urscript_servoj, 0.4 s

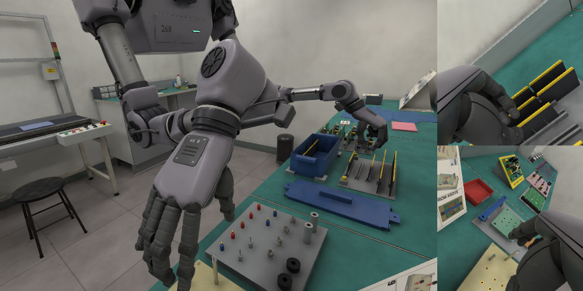R joints 15 -1 97 -39 -104 72, 466 -369 213, 0 0 -100, 11 -99 0, 96, tips 15 -12 123, 26 105 124, 5 106 125, -16 106 122, -40 102 103. L joints 17 14 80 19 -58 -7, 583 368 112, 5 -1 -100, -100 6 -5, 11, tips 15 -34 124, 22 -60 126, 5 -60 125, -11 -40 66, -27 -38 60. Torso joints 588. Base. Camera 621 -521 427, -59 72 -36, 79 62 -6
servoj([0.2555, -0.0180, 1.6961, -0.6849, -1.8070, 1.2515]) # right
rq_move(0) # right
set_thumb([0.015, -0.012, 0.123]) # right
set_index([0.026, 0.105, 0.124]) # right
set_middle([0.005, 0.106, 0.125]) # right
set_ring([-0.016, 0.106, 0.122]) # right
set_little([-0.040, 0.102, 0.103]) # right
servoj([0.2890, 0.2519, 1.3967, 0.3318, -1.0044, -0.1245]) # left
rq_move(225) # left
set_thumb([0.015, -0.034, 0.124]) # left
set_index([0.022, -0.060, 0.126]) # left
set_middle([0.005, -0.060, 0.125]) # left
set_ring([-0.011, -0.040, 0.066]) # left
set_little([-0.027, -0.038, 0.060]) # left
set_torso([0.588])
set_base([0.000, 0.000, 0.0000])

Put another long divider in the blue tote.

servoj([0.2545, -0.0173, 1.6978, -0.6827, -1.8088, 1.2510]) # right
servoj([0.5620, 0.1925, 0.9823, 0.3033, -0.8730, -0.2224]) # left
rq_move(223) # left
set_thumb([0.015, -0.033, 0.124]) # left
set_index([0.021, -0.060, 0.126]) # left
set_little([-0.027, -0.038, 0.059]) # left
